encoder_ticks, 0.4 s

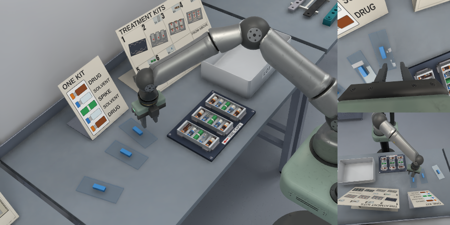R joints -6 51 39 77 -42 61 72, 606 294 73, 11 -5 -99, -31 -95 1, 36. Torso joints 525. Camera -238 1083 1312, 48 -50 -72, -77 -64 -6
1974,2634,2497,2926,1576,2745,2865,36,525

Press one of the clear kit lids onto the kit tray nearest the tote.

1943,2778,2547,2673,1587,2889,2637,36,524
